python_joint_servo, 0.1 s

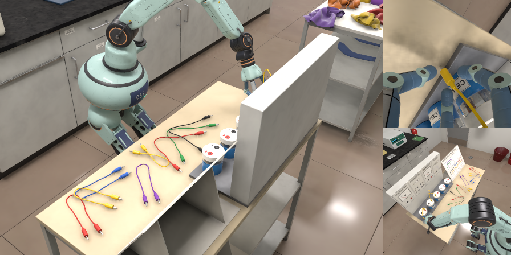R joints -17 32 100 -61 23 81, 587 106 41, 49 -17 -86, 84 -15 51, 34, tips 0 -25 146, 21 13 147, -22 12 146. Torso joints 205. Base. Camera 1003 -1303 984, -37 70 -61, 88 48 2
arm.servo_j([-0.292, 0.554, 1.744, -1.065, 0.401, 1.422])
arm.gripper.move(0.034)
arm.move_thumb(0.000, -0.025, 0.146)
arm.move_index(0.021, 0.013, 0.147)
arm.move_middle(-0.022, 0.012, 0.146)
torso.move(0.205)
base.move(0.000, 0.000, 0.000)

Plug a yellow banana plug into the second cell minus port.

arm.servo_j([-0.284, 0.567, 1.732, -1.079, 0.391, 1.432])
arm.gripper.move(0.026)
arm.move_thumb(0.000, -0.023, 0.146)
arm.move_index(0.019, 0.011, 0.146)
arm.move_middle(-0.019, 0.011, 0.146)
